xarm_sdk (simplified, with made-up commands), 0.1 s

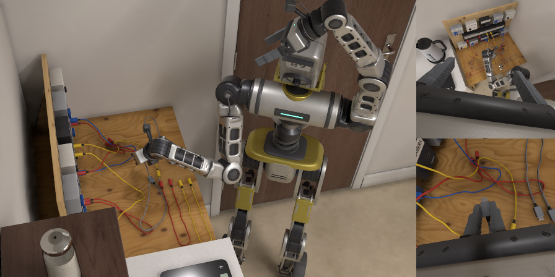R 190 -513 104, -41 -52 -75, -78 62 0, 16. L 273 -103 735, 4 -75 -67, -99 6 -12, 110. Base. Camera 1516 1 1646, -69 -14 -71, -24 97 5
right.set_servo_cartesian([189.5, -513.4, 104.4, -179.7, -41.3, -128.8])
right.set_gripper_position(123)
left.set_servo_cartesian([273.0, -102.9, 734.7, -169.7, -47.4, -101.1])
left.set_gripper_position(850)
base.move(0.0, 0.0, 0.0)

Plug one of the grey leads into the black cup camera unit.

right.set_servo_cartesian([150.7, -540.7, 121.5, -179.8, -40.6, -112.8])
right.set_gripper_position(3)
left.set_servo_cartesian([273.0, -103.2, 734.7, -169.6, -47.4, -101.1])
